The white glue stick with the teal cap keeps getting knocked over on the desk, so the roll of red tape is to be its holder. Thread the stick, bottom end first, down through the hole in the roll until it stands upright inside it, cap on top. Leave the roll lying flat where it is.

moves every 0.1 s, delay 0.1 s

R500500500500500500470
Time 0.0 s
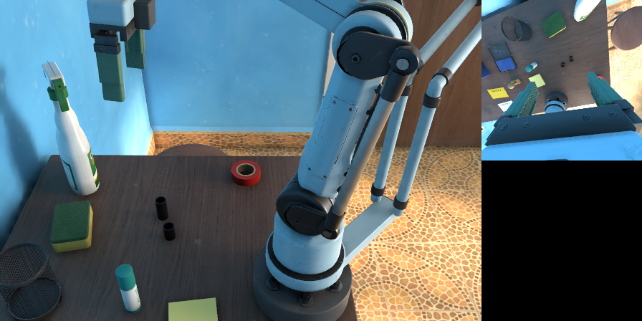C540 R459591402494600495511506599094

R500503497501499501500
R501508492501498503500
R502516482502496505500
R503525472503493508500
R503532465504491510500
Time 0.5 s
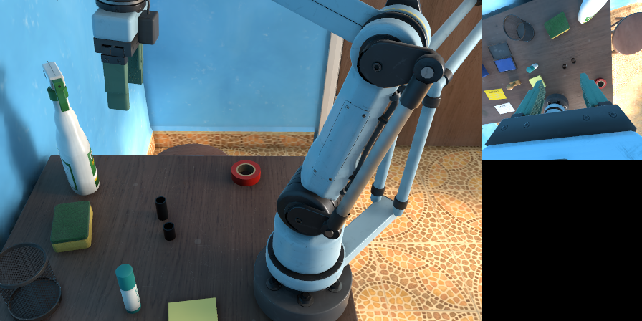C540 R459595397489599497507504600064

R503535463503490510500
R503536462502490509500
R503536462500490508500
R503537462499490506500
R503539463499490505500
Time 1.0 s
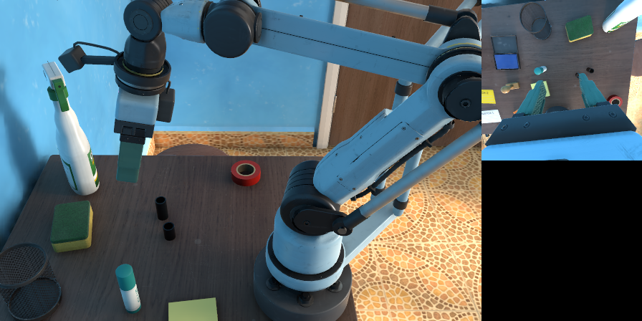C540 R461613379474596497489500599064

R502540465499490504500
R500541467498490503500
R499541471498490502500
R497540477499491502500
R496533485500493501500
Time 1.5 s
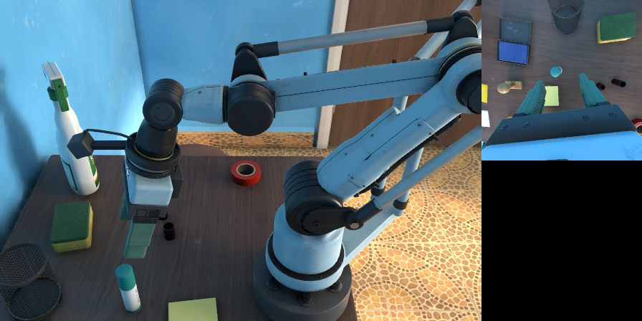C540 R462634363469595491472500596064

R496523492500495500500
R497512497
hold
hold
R500501500
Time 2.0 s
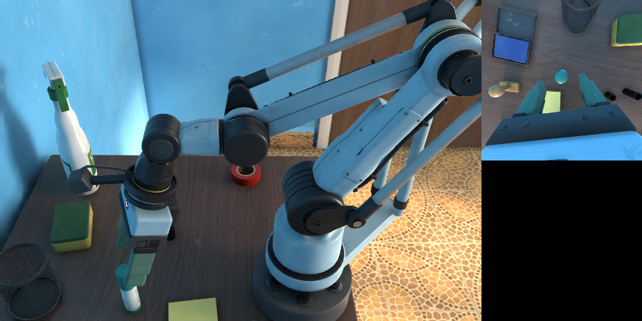C540 R460642359469595489467500594064

R497507499
R494516499
R491525498
R489532497
R489532496
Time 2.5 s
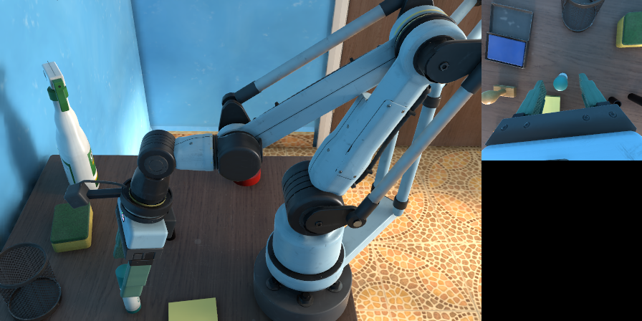C540 R458648359469595489467500594064

R491527497
R494519498
R497512498
R499506499
hold
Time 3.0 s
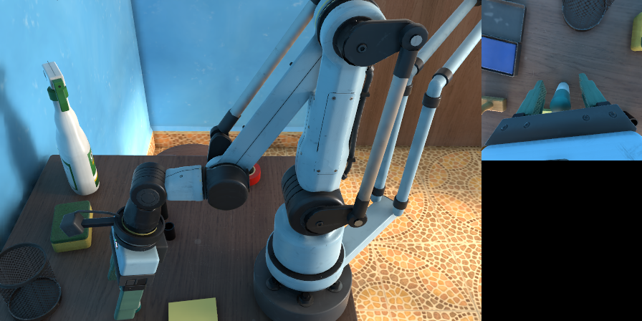C540 R454660357469595489467500594064

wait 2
R500500500500500500460
R500500500500500500460
R500500500500500500460
R500500500500500500464
hold
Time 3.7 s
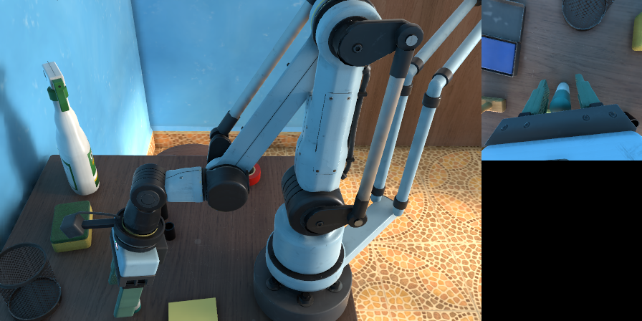C540 R454660357469595489467500594045

hold
hold
hold
R500500500500500500495
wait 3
R500495500
R500488500
R503479506500503500500
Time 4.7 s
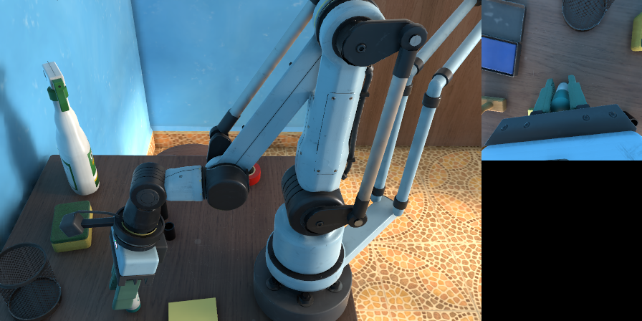C540 R454659357469595489467500594027

R508470515500509500500
R514468526500515500500
R520476536500518500500
R524486545500519501500
R527494550501520500500
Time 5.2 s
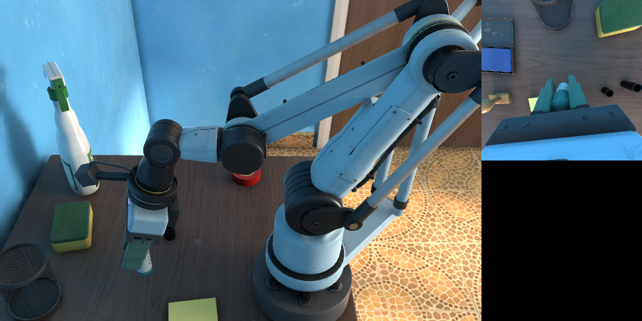C540 R459647366468595494483501599027

R529498551501521500500
R529500551501521500500
R529500551501520500500
R529500551501520499500
R529501551501520499500
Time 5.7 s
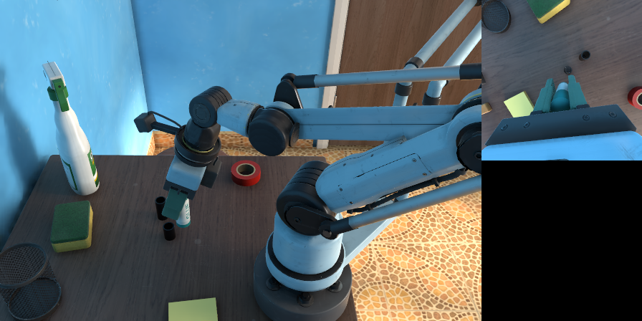C540 R472645391467594505517501598027

R529501551501520499500
R530500552501520499500
R530500551500520499500
R530501551500520499500
R530502551501520500500
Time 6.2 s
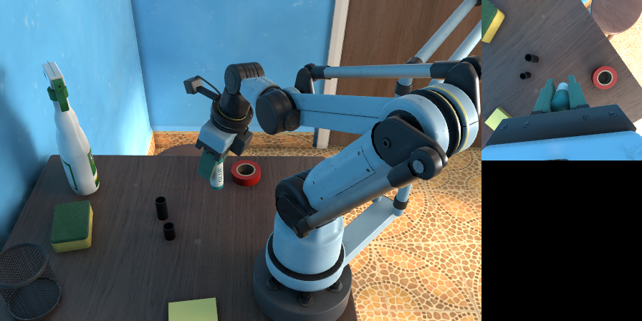C540 R488645419472595516552501585027

R529505549501520500500
R526510545501518499500
R521514535501514499500
R513516521
R506513510
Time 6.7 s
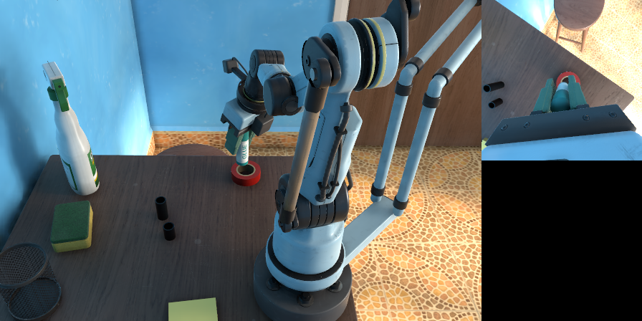C540 R500650440478594524574500567027

R501507503
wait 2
R500500500
hold
R501502500
R501504499
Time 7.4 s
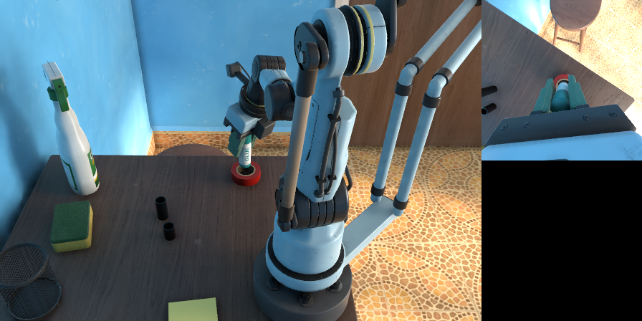C540 R501652441478594525574500567027

R501507499
R501510499
R501511499
R501511499
R501511500
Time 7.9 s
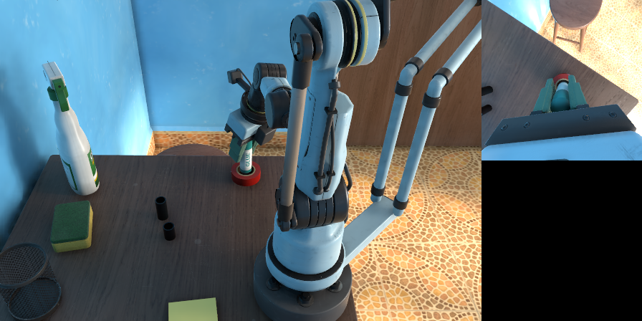C540 R501656441478594525574500567027

R500510500
R500507500
R500504500
hold
hold
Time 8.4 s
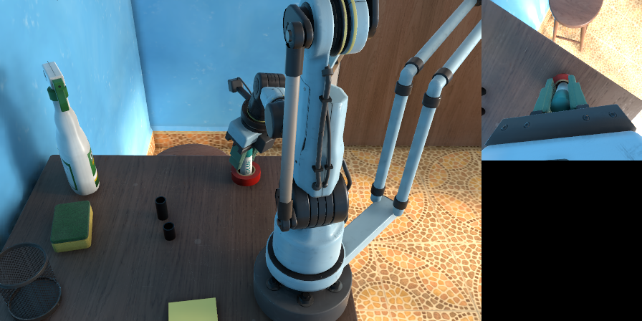C540 R501660441478594525574500567027

R500501500500500500538
hold
hold
hold
hold
hold
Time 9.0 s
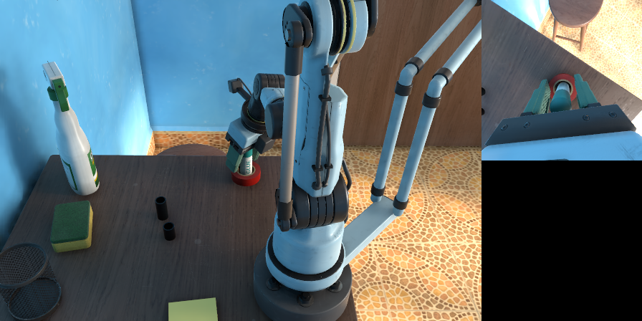C540 R501661441478594525574500567048

hold
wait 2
R501496499
R502491498
R504481495
R506472493
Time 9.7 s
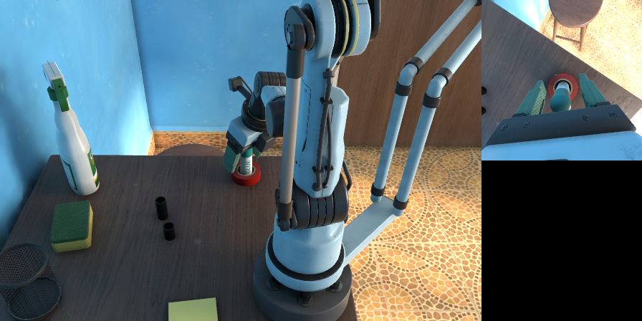C540 R502660441478594525574500567065

R508465491
R509462490
R509461489
R508461490
R507468492
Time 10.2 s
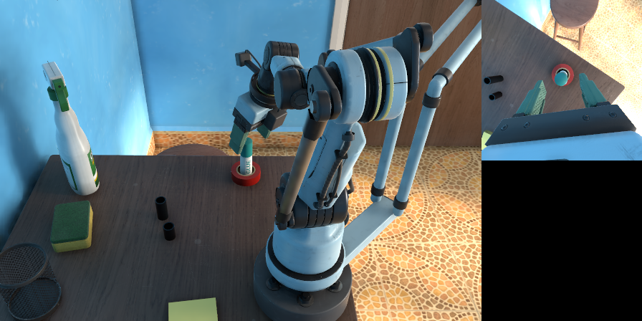C540 R506642436478595524574500567065

R505477494
R503487497
hold
hold
hold
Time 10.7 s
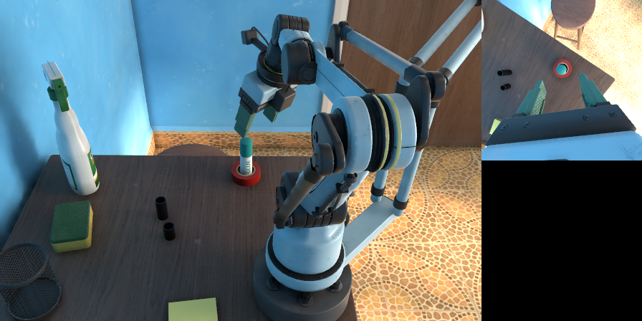C540 R508632433478594525574500567065

hold
hold
hold
hold
hold
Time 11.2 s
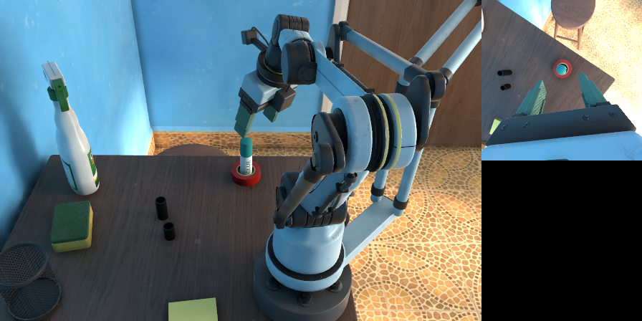C540 R508632433478594525574500567065

hold
hold
hold
hold
hold
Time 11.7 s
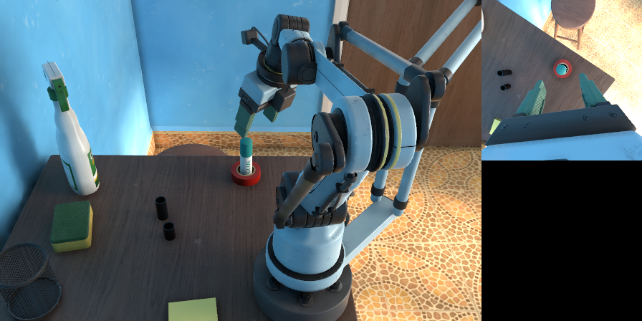C540 R508632433478594525574500567065

done
